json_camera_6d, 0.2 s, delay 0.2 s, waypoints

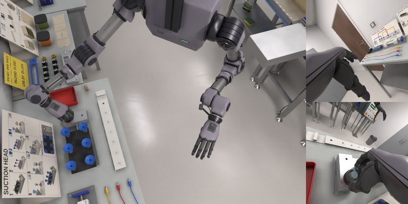R -484 73 1354, -1 51 86, 95 27 -15, 52, tips 15 13 124, 23 80 125, 5 80 125, -11 40 66, -27 37 59. L 212 208 1136, -24 82 52, 39 -41 82, 96, tips 15 12 123, 26 -105 124, 5 -106 125, -16 -106 122, -40 -102 103. Base. Camera 1306, 1 -50 -87
{"right": {"position": [-0.484, 0.073, 1.354], "rotation": [0.309, -0.817, 0.487, 0.951, 0.270, -0.150], "gripper": 0.052, "thumb": [0.015, 0.013, 0.124], "index": [0.023, 0.080, 0.125], "middle": [0.005, 0.080, 0.125], "ring": [-0.011, 0.040, 0.066], "little": [-0.027, 0.037, 0.059]}, "left": {"position": [0.212, 0.208, 1.136], "rotation": [-0.891, -0.398, 0.220, 0.388, -0.413, 0.824], "gripper": 0.096, "thumb": [0.015, 0.012, 0.123], "index": [0.026, -0.105, 0.124], "middle": [0.005, -0.106, 0.125], "ring": [-0.016, -0.106, 0.122], "little": [-0.040, -0.102, 0.103]}, "base": [0.000, 0.000, 0.000]}

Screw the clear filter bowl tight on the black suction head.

{"right": {"position": [-0.483, 0.072, 1.353], "rotation": [0.257, -0.836, 0.484, 0.966, 0.227, -0.122], "gripper": 0.052, "thumb": [0.015, 0.013, 0.124], "index": [0.024, 0.080, 0.125], "middle": [0.005, 0.080, 0.125], "ring": [-0.012, 0.040, 0.064], "little": [-0.027, 0.037, 0.059]}, "left": {"position": [0.212, 0.208, 1.136], "rotation": [-0.890, -0.400, 0.219, 0.389, -0.414, 0.823], "gripper": 0.096, "thumb": [0.015, 0.012, 0.123], "index": [0.026, -0.105, 0.124], "middle": [0.005, -0.106, 0.125], "ring": [-0.016, -0.106, 0.122], "little": [-0.040, -0.102, 0.103]}, "base": [0.000, 0.001, 0.000]}
